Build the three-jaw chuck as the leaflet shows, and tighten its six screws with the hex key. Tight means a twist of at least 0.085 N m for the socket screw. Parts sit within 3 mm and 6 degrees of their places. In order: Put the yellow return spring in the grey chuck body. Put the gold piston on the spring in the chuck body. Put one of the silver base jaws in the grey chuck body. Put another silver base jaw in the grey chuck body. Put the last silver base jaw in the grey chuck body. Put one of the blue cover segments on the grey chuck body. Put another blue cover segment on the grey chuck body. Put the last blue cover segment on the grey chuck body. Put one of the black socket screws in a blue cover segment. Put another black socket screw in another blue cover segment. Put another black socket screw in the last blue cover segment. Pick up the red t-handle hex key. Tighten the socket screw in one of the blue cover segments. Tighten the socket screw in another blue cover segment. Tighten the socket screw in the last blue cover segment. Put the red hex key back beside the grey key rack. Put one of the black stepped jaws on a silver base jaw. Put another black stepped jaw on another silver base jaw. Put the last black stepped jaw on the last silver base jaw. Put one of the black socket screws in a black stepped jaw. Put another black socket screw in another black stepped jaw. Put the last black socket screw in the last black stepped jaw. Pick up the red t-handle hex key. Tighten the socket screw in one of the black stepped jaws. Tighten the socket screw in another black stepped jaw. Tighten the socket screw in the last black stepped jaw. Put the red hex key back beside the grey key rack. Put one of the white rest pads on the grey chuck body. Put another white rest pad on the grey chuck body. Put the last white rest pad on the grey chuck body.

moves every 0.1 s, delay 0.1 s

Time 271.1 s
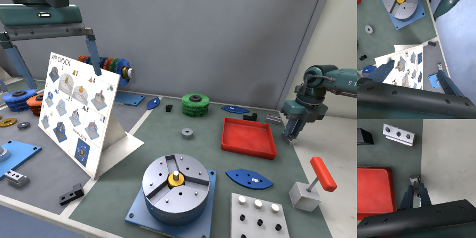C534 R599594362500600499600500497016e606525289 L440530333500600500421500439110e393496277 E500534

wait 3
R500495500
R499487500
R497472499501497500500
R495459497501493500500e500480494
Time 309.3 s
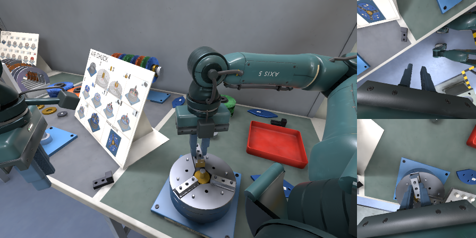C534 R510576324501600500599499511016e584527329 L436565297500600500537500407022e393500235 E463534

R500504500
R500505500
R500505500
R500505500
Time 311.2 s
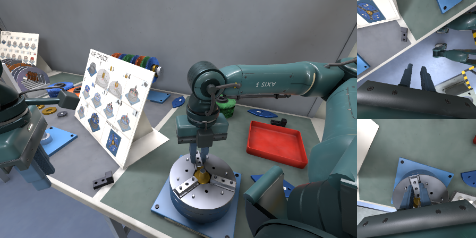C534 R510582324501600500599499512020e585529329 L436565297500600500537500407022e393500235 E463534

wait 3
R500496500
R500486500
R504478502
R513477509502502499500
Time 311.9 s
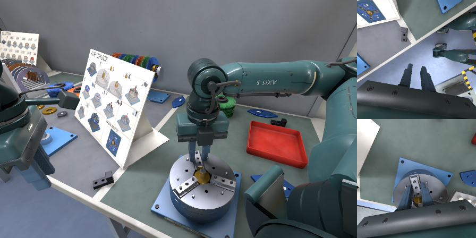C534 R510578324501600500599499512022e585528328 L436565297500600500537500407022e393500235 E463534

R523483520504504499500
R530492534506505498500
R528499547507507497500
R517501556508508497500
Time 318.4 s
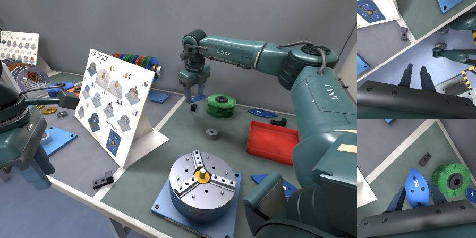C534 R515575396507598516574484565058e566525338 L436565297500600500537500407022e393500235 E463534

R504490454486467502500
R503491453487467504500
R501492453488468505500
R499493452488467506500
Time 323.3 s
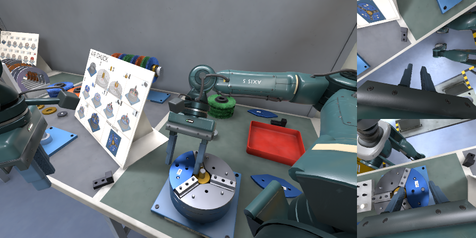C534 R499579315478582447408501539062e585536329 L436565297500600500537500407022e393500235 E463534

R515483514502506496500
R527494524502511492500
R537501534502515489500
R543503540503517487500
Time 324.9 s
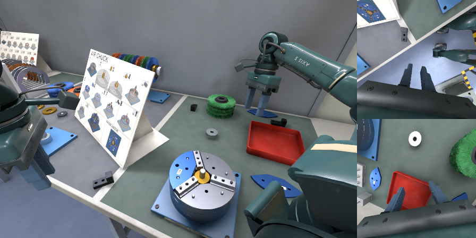C534 R566575374491598481489518598062e599539317 L436565297500600500537500407022e393500235 E463534

R543513542508523493500
R541519540508523494500
R535525535508521495500
R528528528507518496500e493499507
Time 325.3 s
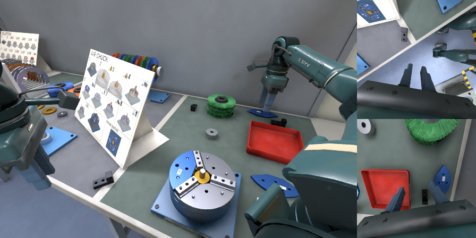C534 R585583392496600495526506596062e595538321 L436565297500600500537500407022e393500235 E463534

R519525520505513497500e496498504 Le501498501
R510517512504508498500
hold
hold
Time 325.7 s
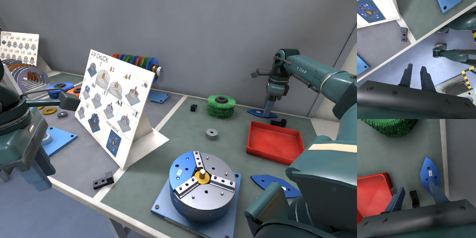C534 R591591397499600500539500592062e593538322 L436565297500600500537500407022e393500235 E463534

hold
R501504504500500499535
R502507507
R502508509
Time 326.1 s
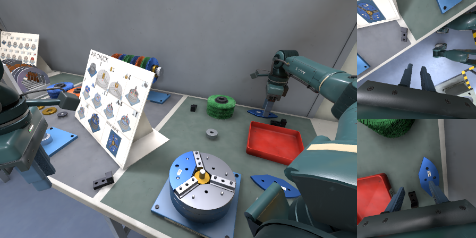C534 R591592399500600500539500592062e593539323 L436565297500600500537500407022e393500235 E463534

R503508509500499499500
R503508508
R502508508
R502507507
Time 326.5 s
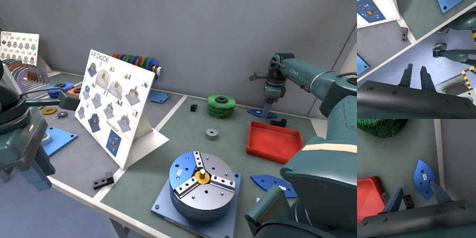C534 R592595402501600500538500592075e589539326 L436565297500600500537500407022e393500235 E463534

R502506506
R501503504
hold
hold
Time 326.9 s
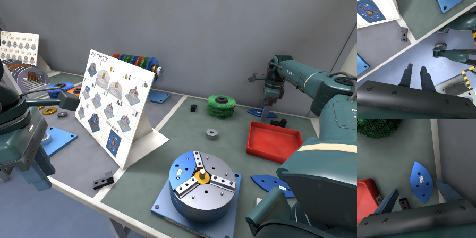C534 R593597404501600500538499592097e585539329 L436565297500600500537500407022e393500235 E463534

hold
R501503500499499500500
R501506500
R500508499499500499500
R500507499
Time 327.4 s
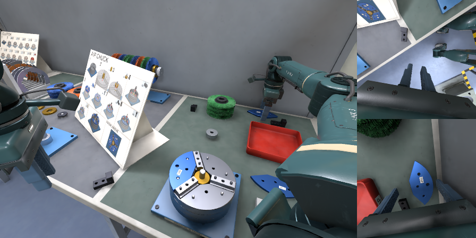C534 R593599404501600499537500593097e584540330 L436565297500600500537500407022e393500235 E463534

R500505500
hold
R500500500
hold
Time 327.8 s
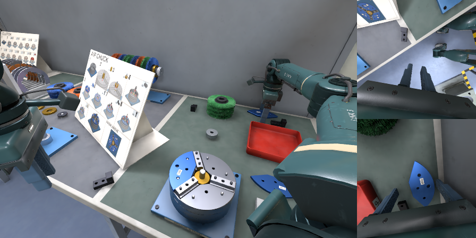C534 R593600404502600499538500593097e584540330 L436565297500600500537500407022e393500235 E463534

R500500500500500500460
R500500500500500500460
R500500500500500500460
R500500500500500500460
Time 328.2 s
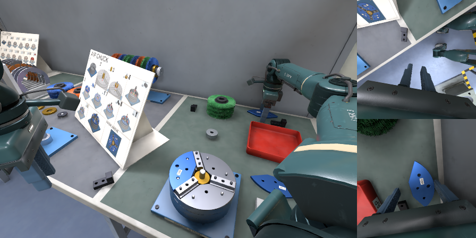C534 R593600404502600499538500593083e584540330 L436565297500600500537500407022e393500235 E463534

R500500500500500500460
R500500500500500500460
R500500500500500500460
R500500500500500500490
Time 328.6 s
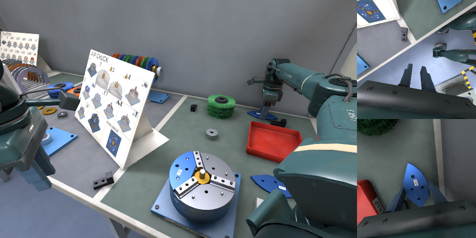C534 R593600404502600499538500593058e584540330 L436565297500600500537500407022e393500235 E463534

R500500500500500500490
R500500500500500500490
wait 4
R500494500
R500486500
R499472499
R496460497
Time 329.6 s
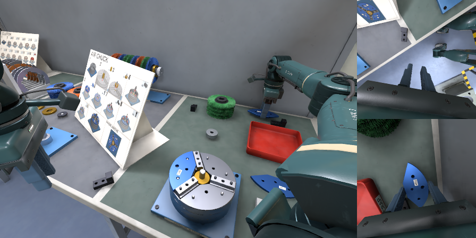C534 R593596404502600499538500593058e584539330 L436565297500600500537500407022e393500235 E463534

R488451493
R477449487
R462463479
R449478473
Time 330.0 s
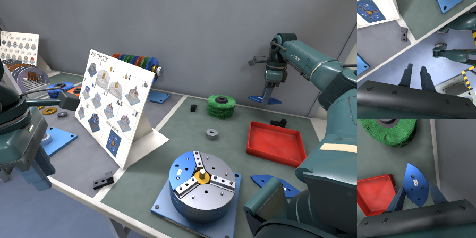C534 R583575399502600500538500593058e589535326 L436565297500600500537500407022e393500235 E463534

R442491470
R440498469
R443503470
R449506473
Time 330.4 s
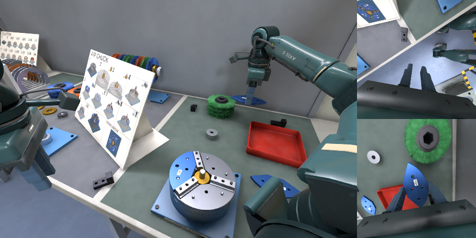C534 R562573388502600500538499593058e593536323 L436565297500600500537500407022e393500235 E463534

R462509481
R474510487
R486507493
R496503498499499500500
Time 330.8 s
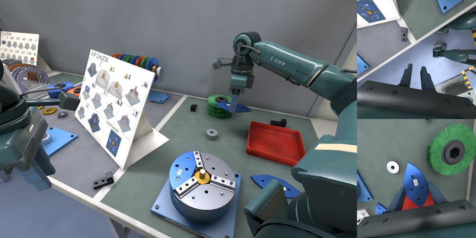C534 R548577381502600500538500593058e592537323 L436565297500600500537500407022e393500235 E463534

hold
hold
R499499500
R499495500e500496500 L500496500e500496500
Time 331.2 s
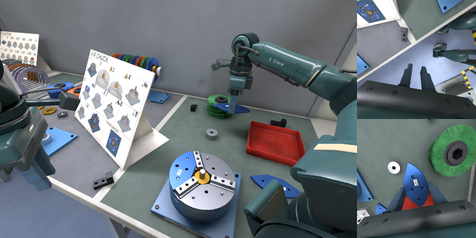C534 R548577381502600499537501593058e592537323 L436565297500600500537500407022e393500235 E463534

R500489500e500489500 L500489500e500489500
R500481500e500482500 L500481500e500481500
R500475500e500478500 L500475500e500477499
R500472500e499476501 L500472500e501476499
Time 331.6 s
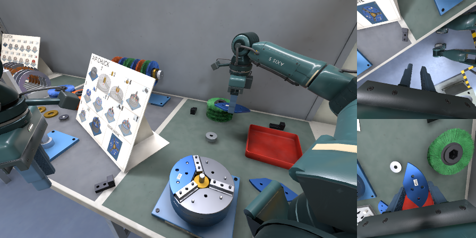C534 R548576381502600499537500593058e592538323 L436565297500600500537500407022e393501235 E463534

R500475500e500479500 L500476500e500479499
R500478500e500479500 L500478500e500479500
R500481500e500479500 L500480500e500479500
R500480500e500479500 L500480500e500479500
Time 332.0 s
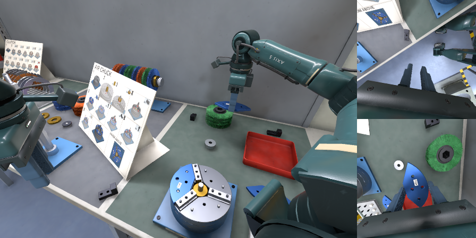C534 R548575381502600499537500593058e592538324 L436563297500600500537500407022e393501235 E463534

R500479500e500479500 L500479500e500479500
R500479500e500479500 L500479500e500479500
R500481500e501480499 L500482500e500480500
R500487500e501481499 L500488500e499483501
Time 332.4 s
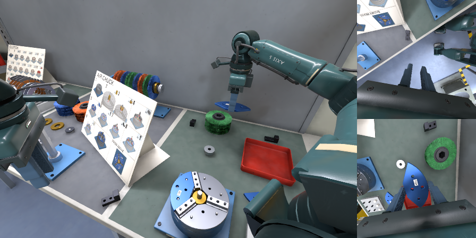C534 R548575381502600499537500593058e592537324 L436564297500600500537500407022e393500235 E463534

R500494500
L500499500
hold
hold
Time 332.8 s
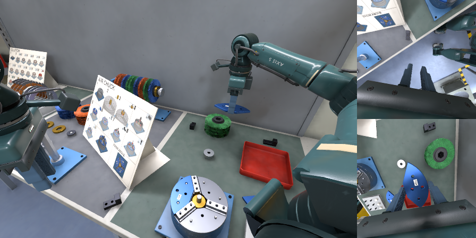C534 R548577381502600499537501593058e592537323 L436565297500600500537500407022e393500235 E463534

hold
B499501499
B497504494
R500499499 B492511486
B487519477
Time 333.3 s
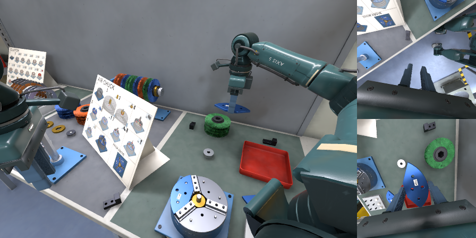C534 R548577381502600499537501593058e592537323 L436565297500600500537500407022e393500235 E463535

B482526469
B479531463
B477534459
B477535458
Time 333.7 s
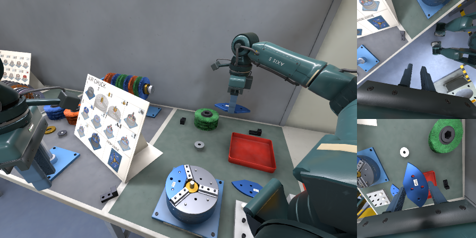C534 R548577381502600499537501593058e592537323 L436565297500600500537500407022e393500235 E463534

B477534459
B479531462
B482527467
L500500500 B486521474
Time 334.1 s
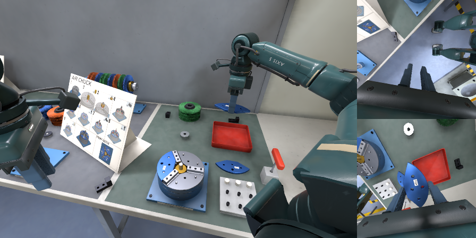C534 R548576381502600499537500593058e593537321 L436565297500600500537500407022e393500235 E463534

B491513483
B496506492
hold
hold
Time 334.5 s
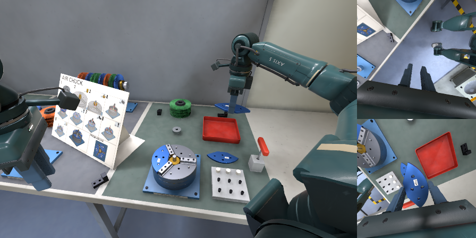C534 R548576381502600499537500593058e592537324 L436565297500600500537500407022e393500236 E463534

hold
hold
R490500495500502500500
R478501489500503500500
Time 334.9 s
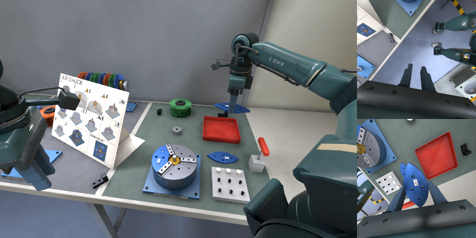C534 R548577381502600499537500593058e592537323 L436565297500600500537500407022e393500235 E463534

R464503482500505500500
R454506477500507500500
R449513475500508500500
R447520475500509501500
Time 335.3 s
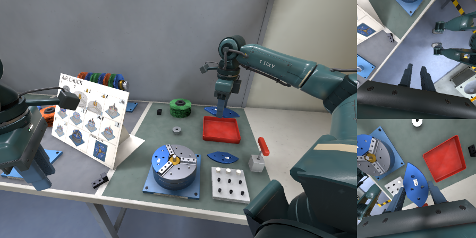C534 R534578374502600499544500590058e589536326 L436565297500600500537500407022e393500235 E463534

R447527474500509501500
R451532476500509501500e475502516
R457535479500508500500e475503515
R464535483500507500500e477505513
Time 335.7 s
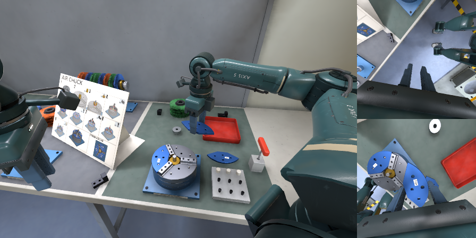C534 R510591363501600499556500583058e577537334 L436565297500600500537500407022e393500235 E463534

R477531489500505501500e485507508
R489523495e492505504
R497512499
R499504500
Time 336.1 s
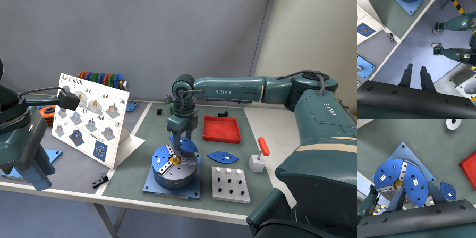C534 R501603358501600499561500579058e572540337 L436565297500600500537500407022e393500235 E463534

hold
hold
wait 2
R500499501
hold
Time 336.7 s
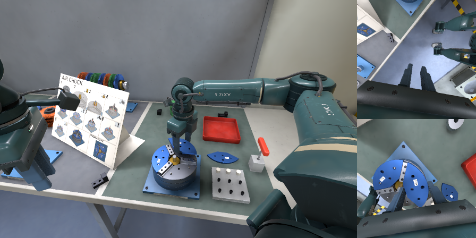C534 R501603358501600500561500579058e572540337 L436565297500600500537500407022e393500235 E463534

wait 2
R501501500
R501503500500501500500
R501504499
R501504499
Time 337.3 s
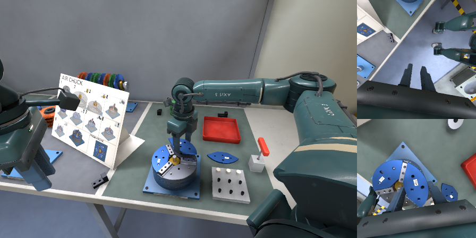C534 R501604359501600500561500579058e572540337 L436565297500600500537500407022e393500235 E463534

R502504499500500499500
R502505500
R501505500
R500505500
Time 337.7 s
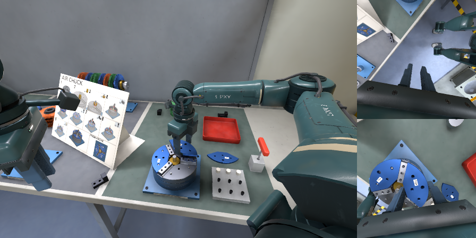C534 R502606359502600500562499579058e572540337 L436565297500600500537500407022e393500235 E463534

R500505500
R500504500
R500504500
R500505500
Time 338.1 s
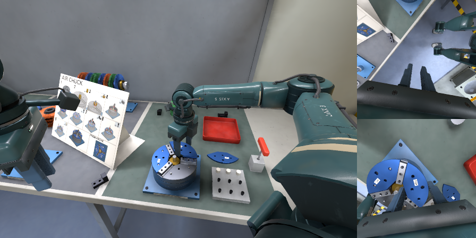C534 R502608358501600499562500579058e572541337 L436565297500600500537500407022e393500235 E463534

R500505500
R500505500
R500505500
hold
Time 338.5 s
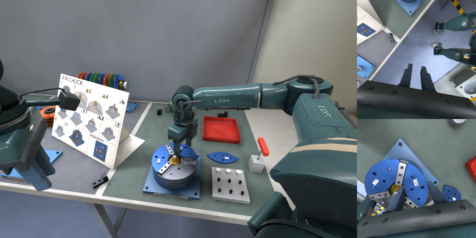C534 R502610358502600499561500579058e572542337 L436565297500600500537500407022e393500235 E463534

hold
R500501500501500500510
R500501500500500500505
hold
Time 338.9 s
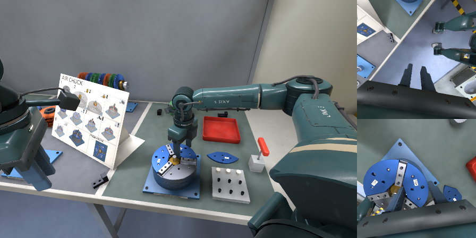C534 R502610358501600500561499579063e572542337 L436565297500600500537500407022e393500235 E463534

hold
R500499500
hold
R500492500
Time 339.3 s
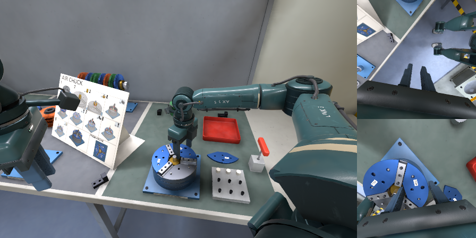C534 R502610358502600499561500579063e572542337 L436565297500600500537500407022e393500235 E463534

R500479500
R509475501501498500500
R524485504501494500500
R540497507500489500500
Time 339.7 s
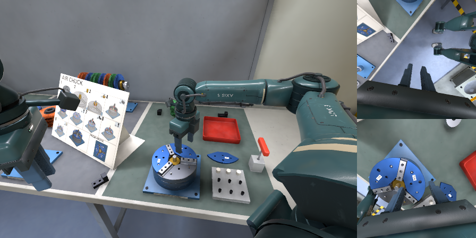C534 R507603359501600500559499581063e577540335 L436565297500600500537500407022e393500235 E463534

R553501510500486501500
R559504510500484501500
R562508510500482500500
R556516510500482500500
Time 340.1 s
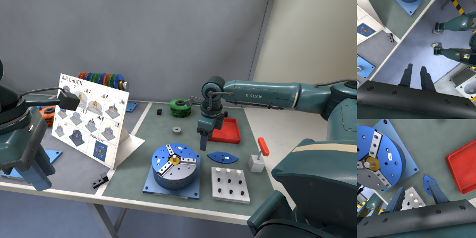C534 R527604363500600500542500591063e589540326 L436565297500600500537500407022e393500235 E463534

R544527509500483500500
R530531506501486500500
R517528504501490500500
R507518502500494500500
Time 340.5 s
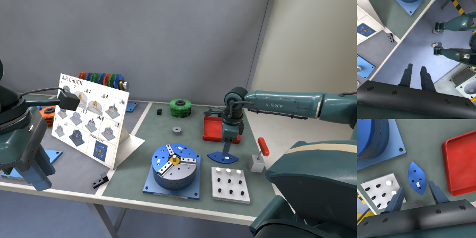C534 R544614365500600501520499598063e598541317 L436565297500600500537500407022e393500235 E463534

hold
hold
hold
hold
R498507500500500499513
